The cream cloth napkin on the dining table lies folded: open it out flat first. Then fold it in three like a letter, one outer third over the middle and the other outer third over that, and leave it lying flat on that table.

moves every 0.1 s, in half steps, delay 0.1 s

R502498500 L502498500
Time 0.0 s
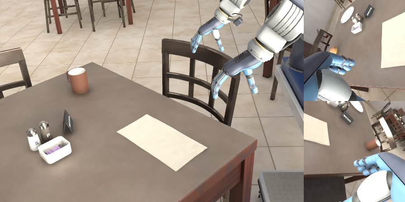C531 R544627551500600500400500508081t513490603i518589604m503590605r489590602e631528562 L548615452500600500600500492081t513510603i518411604m503411605r489410602e629528490

Lm500501500
Li498500500m500516499r500509501
Li496500500m500537488r500536496
Li496500500m501546468r502553473
Li497500500m502534464r502543457
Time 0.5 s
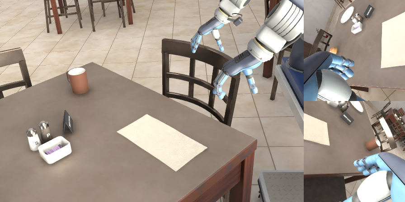C531 R544627551500600500400500508081t513490603i518589604m503590605r489590602e631528562 L548615452500600500600500492072t513510603i515411604m503440598r489436601e629528490

Lm501515474r502519463
hold
Lm500501494r500501494
Lr500499496
Rm500499500
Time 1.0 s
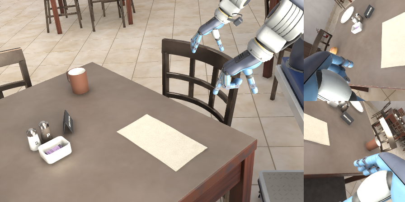C531 R544627551500600500400500508081t513490603i518589604m503590605r489590602e631528562 L548615452500600500600500492060t513511603i513411604m505464564r491467558e629528490

Ri498500500m500484499r500491501
Ri496500500m500463488r500464495
Ri496500500m501454468r502447472
Ri497500500m502466464r502458456
Rm501485474r502482465
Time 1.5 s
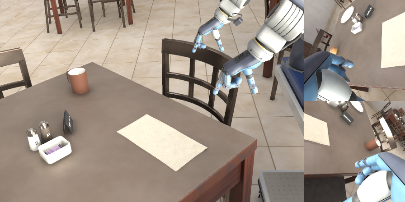C531 R544627551500600500400500508064t513490603i514589604m504544583r490542586e631528562 L548615452500600500600500492061t513511603i513411604m505464563r491466556e629528490

Rr501497483
Rm500499494r500499494
Rt500501500i500499500r500500495 Lt500499500i500501500
R498500496500498500500t500512501i500489501 L500500502500498500500t500488501i500511501
R487502492500494500500t500515501i500484501 L494502503500494500500t500486501i500516501
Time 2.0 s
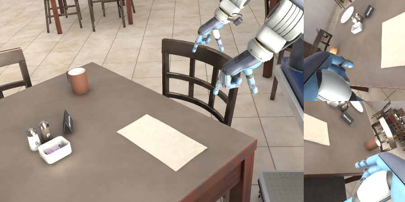C531 R543627551500600500400500508058t513491604i513587604m505536563r492533556e631528562 L548615452500600500600500492058t513509604i513413604m505464563r491466556e629528490

R472504483500488498500t500514501i500486501 L485508506500488498500t500486501i500514501
R459508475502484498500t500504500i500496500m500500499 L477512507502484498500t500496500i500504500m500500499r500500499
R445514467502478498500t500508500i500492500m501500497r500500498 L467518510502478498500t500491500i500508500m500500497r500500497
R432520458501474496500t500504500i500498500m500500499r500501500 L461526511501474496500t500497500i500502500m500500499r501500500
R423526453501472496500t500507500i500494500m500500499r500501499 L455532514501472496500t500493500i500506500m500500499r500500499
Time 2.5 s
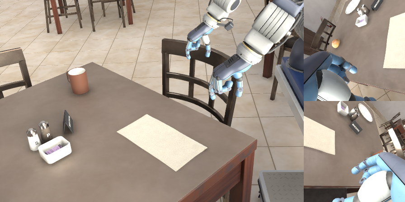C531 R532630544503600501400503492033t513508605i513569605m505536561r491534554e620530562 L541619454502600501600497508033t513492605i513431605m505464561r491466554e626529489

R419530450499470496500t500499500i500502500m500500501r500500501 L453538514499470496500t500501500i500498500m500500501r500500501
R419532450500470498500 L453544514499470496500t500501500r500500501
R419536452502472498500 L453546514502470498500
R421540452501472496500t500499500 L453550514502472498500
R421542452499474496500 L455554514501474496500
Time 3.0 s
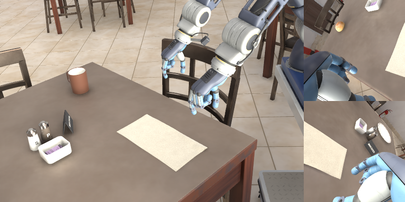C531 R509640530506600504407507465033t513508605i513570605m505536562r492534555e593543568 L528631458506600504594493535032t513492605i513430605m505464562r492466555e611532488

R422544454500476498500 L455556514501474496500
R423546451502476498500 L455558514502476498500
R425546451502478498500 L457562513502478498500
R425548453500480500500 L457564513500478498500
R426550455500482500500 L457566513500480498500
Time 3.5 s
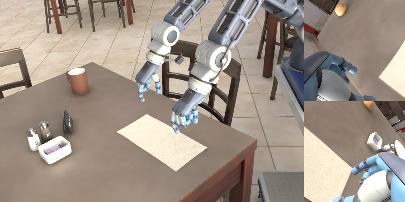C531 R487653516509599507417511445033t513508605i513571605m505536562r492534555e568567569 L515648462508599507583489555033t513492605i513429605m505464562r492466555e589542497

R428552457502482498500 L459568511502482498500
R437550462500484498500 L465566510500486498500
R448546468500490500500 L473560509500490498500
R461538477500494502500 L479548509500492500500
R474528483500494502500 L484536504500494500500
